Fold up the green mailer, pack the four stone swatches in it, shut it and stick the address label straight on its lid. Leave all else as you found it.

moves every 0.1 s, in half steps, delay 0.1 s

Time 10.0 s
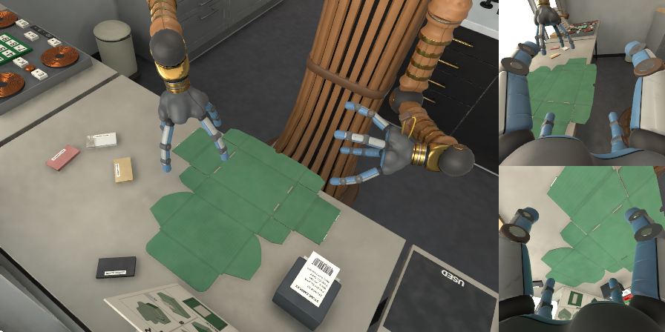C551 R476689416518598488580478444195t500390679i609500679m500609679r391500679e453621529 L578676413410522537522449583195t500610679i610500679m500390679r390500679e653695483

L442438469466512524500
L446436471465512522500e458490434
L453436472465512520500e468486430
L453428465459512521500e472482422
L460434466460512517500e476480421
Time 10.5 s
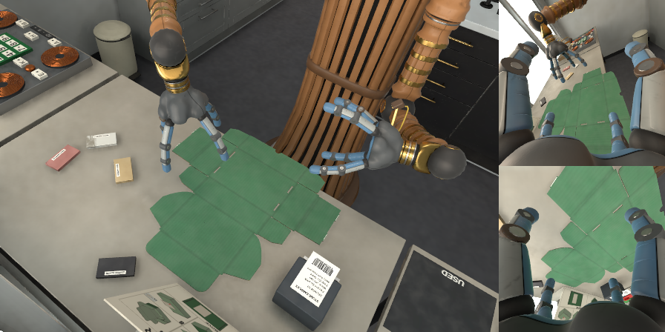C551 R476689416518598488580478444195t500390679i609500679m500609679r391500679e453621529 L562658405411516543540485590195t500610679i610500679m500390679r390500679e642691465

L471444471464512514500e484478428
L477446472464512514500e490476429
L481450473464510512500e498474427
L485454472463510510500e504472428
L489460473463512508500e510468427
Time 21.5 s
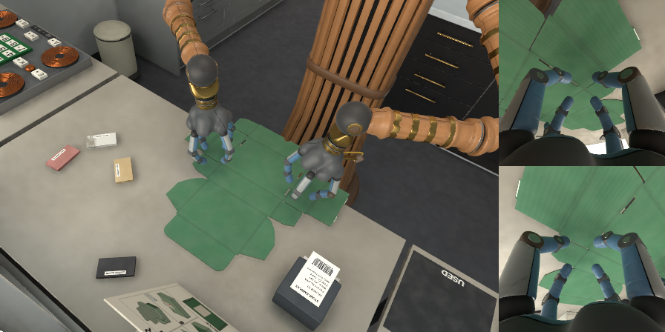C551 R493711428512599490564485425073t500453679i546500679m500546679r454500679e458637536 L559708402476597493580516442060t500540679i539500679m500461679r461500679e679633394

R534496488507532507500t500498500i502500500m500502500r498500500e513500457 L542498600467496508500
R534498488507532507500t500493500i507500500m500507500r493500500 L541498598467496508500
R532500488507534505500t500498500i503500500m500503500r497500500 L541496598467498508500
R534500486509534505500t500493500i508500500m500508500r492500500 L541496598469498507500
R534498484509532507500t500498500i502500500m500503500r498500500 L541500596469496507500
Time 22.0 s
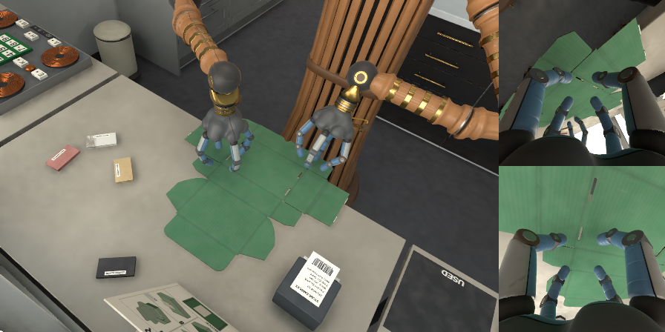C551 R501711424504600495537494407085t500447679i553500679m500553679r447500679e463639526 L570706428468587463581505441060t500540679i539500679m500461679r461500679e682643401

R536500484507528507500t500493500i507500500m500507500r493500500 L534514577473496507500
R536506484507524505500t500490500i510500500m500510500r490500500 L522528557481498505500
R532518484504518501500 L510542533487498504500
R526526485500510502500e520508472 L501548518492500501500
R519528491 L497544509496500501500
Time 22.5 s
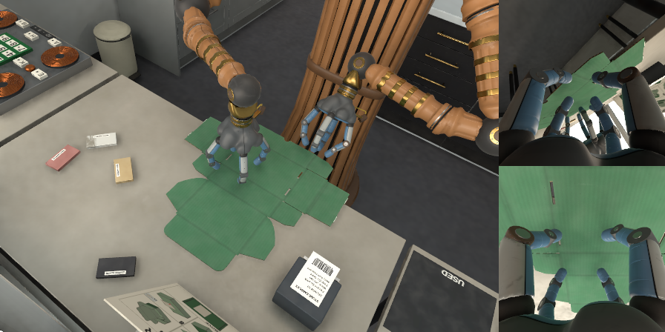C551 R510715419500600500517500402108t500436679i564500679m500564679r436500679e469642515 L574714440464578448582500443060t500540679i539500679m500461679r461500679e675653406

R510528496500500500500 L497534505
R506522501 L498520502498500500500
R505520503
R503520504
Lm501499500
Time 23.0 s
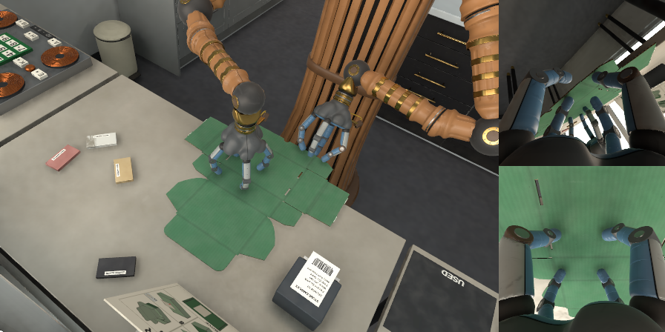C551 R511718418500600500517500401109t500436679i564499678m499564678r435499678e471643514 L574719441463576447582500443060t500540679i539500679m499461679r461500679e674654407

Ri502501501m501502501r501501501
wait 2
Ri502502502
Rt500500501m502503502 Lm501499500
Rr501502502 L498500500
Ri503503502
Rm502504501
Rr501502501 L500500500
Lm501498501
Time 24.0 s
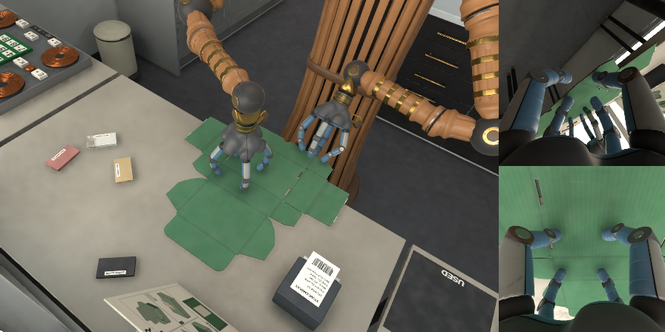C551 R511718418500600500517500401108t500436679i564499679m500564679r435500679e471643514 L574719441463577447582500443060t500540679i539500679m500461678r461500679e674654407

Rt500499500i504503502 L495500493
Rm502505501 L484502476
L476500466m500498501
Ri504503501m502505500 L476488468502500500500
L482474477504500497500
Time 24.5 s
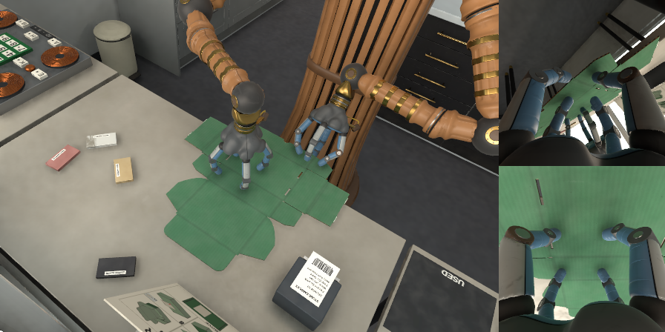C551 R511718418500600500517499401110t500435679i564499679m500564679r436500679e471643514 L569718435463577448582500443061t500540679i541500679m500460679r461500679e674652405

Ri504504501r500502501 L487462486505500495500
Rt500500499m500504500 L488454490507500495500m500501500
L485452486507500495500i496500498
Rr500503501 L482454481507500495500i493499497
Rt500501500m499499500 L477460472508500497500i489498497
